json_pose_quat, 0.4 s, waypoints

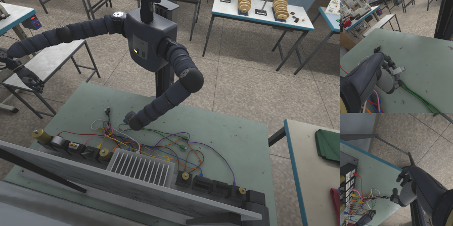R 656 -242 154, -24 91 -34, 9 -33 -94, 10, tips 18 29 107, 18 65 108, 6 43 74, -10 41 66, -22 40 59. L 398 241 41, -26 2 -97, 8 100 0, 5, tips 18 -33 106, 18 -60 108, 6 -45 63, -10 -43 56, -22 -42 51. Base. Camera 684 677 862, -46 -34 -82, -65 76 5
{"right": {"position": [0.656, -0.242, 0.154], "rotation": [0.570, -0.812, -0.105, 0.072], "gripper": 0.010, "thumb": [0.018, 0.029, 0.107], "index": [0.018, 0.065, 0.108], "middle": [0.006, 0.043, 0.074], "ring": [-0.010, 0.041, 0.066], "little": [-0.022, 0.040, 0.059]}, "left": {"position": [0.398, 0.241, 0.041], "rotation": [0.131, -0.037, -0.991, -0.005], "gripper": 0.005, "thumb": [0.018, -0.033, 0.106], "index": [0.018, -0.060, 0.108], "middle": [0.006, -0.045, 0.063], "ring": [-0.010, -0.043, 0.056], "little": [-0.022, -0.042, 0.051]}, "base": [0.000, 0.000, 0.000]}

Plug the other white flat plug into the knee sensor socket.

{"right": {"thumb": [0.017, 0.028, 0.106], "index": [0.018, 0.066, 0.108], "middle": [0.006, 0.044, 0.074]}, "left": {"position": [0.385, 0.312, 0.058], "rotation": [0.125, -0.275, -0.952, -0.037], "gripper": 0.000, "thumb": [0.020, -0.050, 0.096], "index": [0.022, -0.042, 0.097], "little": [-0.021, -0.041, 0.052]}}
